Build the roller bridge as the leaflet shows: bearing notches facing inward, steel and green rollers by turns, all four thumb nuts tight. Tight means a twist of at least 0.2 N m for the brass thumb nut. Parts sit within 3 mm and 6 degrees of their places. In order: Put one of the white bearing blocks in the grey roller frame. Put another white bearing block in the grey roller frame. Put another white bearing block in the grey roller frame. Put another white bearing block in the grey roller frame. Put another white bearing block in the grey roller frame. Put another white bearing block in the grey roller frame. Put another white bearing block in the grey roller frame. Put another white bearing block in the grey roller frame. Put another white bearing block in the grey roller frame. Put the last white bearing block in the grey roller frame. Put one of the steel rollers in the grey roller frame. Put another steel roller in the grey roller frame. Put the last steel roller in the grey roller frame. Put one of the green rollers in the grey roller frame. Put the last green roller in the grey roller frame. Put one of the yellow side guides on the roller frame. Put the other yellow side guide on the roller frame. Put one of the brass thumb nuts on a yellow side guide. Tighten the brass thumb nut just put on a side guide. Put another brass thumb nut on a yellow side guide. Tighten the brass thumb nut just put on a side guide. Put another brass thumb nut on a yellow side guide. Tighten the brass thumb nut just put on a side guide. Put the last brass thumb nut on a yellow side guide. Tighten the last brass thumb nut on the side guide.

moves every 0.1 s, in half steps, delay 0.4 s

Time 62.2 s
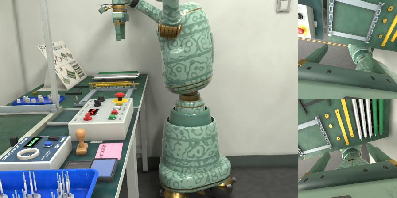C515 R455525734500600500511500599110e474476803 L463529646501600499511501599110e522460606

hold
B501500502
B502501509
R500500500 L500500500 B504503518
B506505526
B508506534
B510507543
B511508550
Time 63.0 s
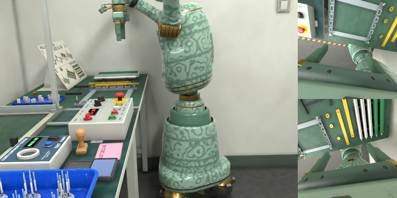C515 R454525733500600500509500600110e473476802 L464529644501600499509501600110e523460606

R501498498 B513509557
B514511563
B515512568
B517512572
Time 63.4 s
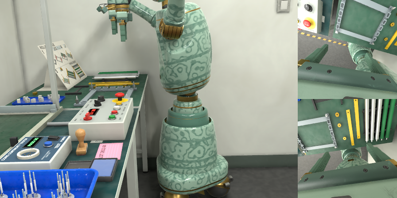C515 R449525718500600500497500600110e461476791 L469529632501600499498501600110e531460601

B517513576
B517514578
B518514580
B518513581
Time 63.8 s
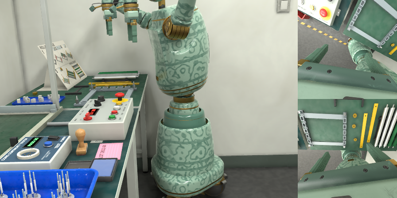C515 R444525692500600500478500597110e442476767 L481529612501600500478501598110e547460594

B518513580
B518514578
B517514576
B516512572
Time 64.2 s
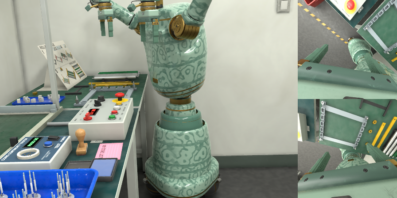C515 R445525660500600500455500589110e425476733 L500529591501600500455500589110e569460590

B515511568
B514511563
B513510557
B512508550
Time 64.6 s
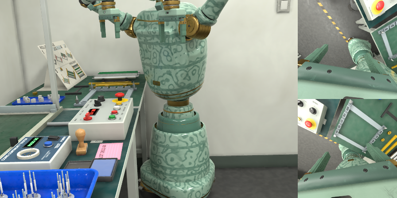C515 R454525630500600500435500576110e417476696 L524529576501600500435500576110e591460591

B510507543
B508506535
B506504526
B504503518
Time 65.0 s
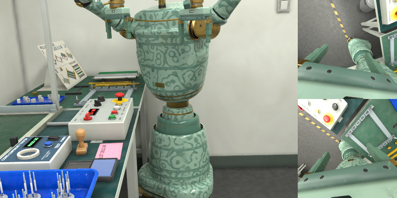C515 R465525608500600500422500562110e417476665 L544529568501600500422500563110e608460596

B502502509
hold
hold
hold
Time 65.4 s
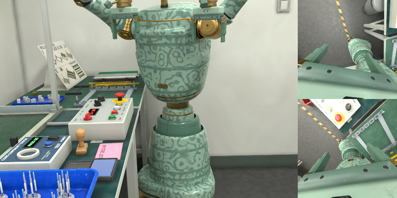C515 R473525598500600500416500554110e420476648 L556529566501600500416500555110e617460600

hold
hold
hold
R503500502499500497500
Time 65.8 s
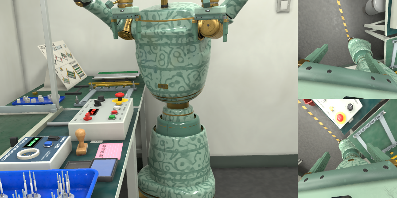C515 R474524597500600500416500554110e421476645 L557529566501600500416501554110e619460601

R511500502500502493500e497502501
R519500503500502488500e496502502
R526500505501504484500e495502504
R533500507502506478500e491508503
R541498507502508471500e487510506
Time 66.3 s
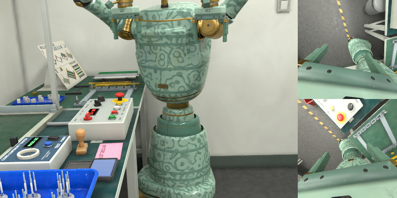C515 R474525597502600500416502554110e420476645 L557529566501600500416501554110e619460601

R548494507503510466500e486510507
R557488508505514463500e485514505
R563480509506518457500e483514508
R566470509511520450500e481514511
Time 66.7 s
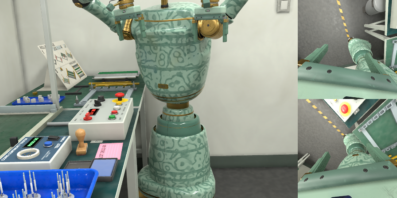C515 R481525598516599501419513557110e419477646 L557529566501600500416501554110e619460601

R565458506514526445500e480520509
R567446500519532441500e479520510
R563432495524536437500e477520514
R554420490528540435500e474526514
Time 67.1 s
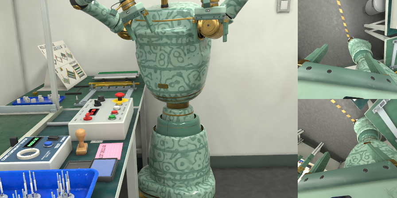C515 R494522600545589501433532567110e416479647 L557529566501600500416500554110e619460601

R542410479534544432500e474528514
R524404466541548429500e476526515
R504404453548550426500e475528517
R482410443555552426500e478528516
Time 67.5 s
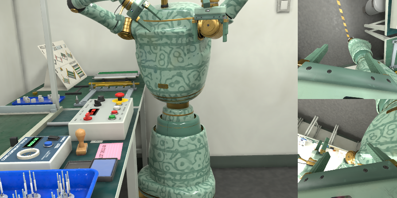C515 R508509600579561498470542586110e413482649 L557529566501600500416501554110e619460601

R457422430562556426500e478532516
R437440421566556426500e476530518
R417464418569558426500
R403496421574558429500
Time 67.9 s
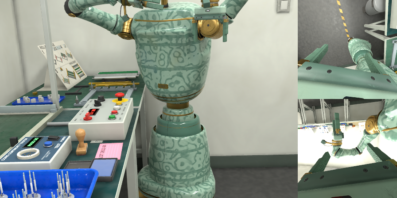C515 R512488591596518478521512597110e408487652 L557529566501600500416501554110e619460601

R392528428578558431500e478530524
R387556439579558437500e483528520
R388584456578556441500e483524522
R393604481578554445500e485524524
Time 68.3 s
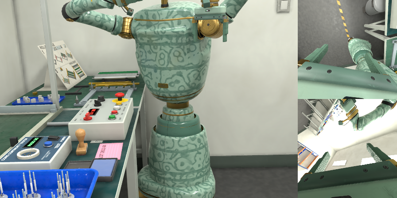C515 R497477573579490439547446570110e403492656 L557529566501600500416501554110e619459601

R404620505579554451500e487524520
R413630528580552456500e489518521
R425632550579550463500e489518521
R439626570575546472500e490520520
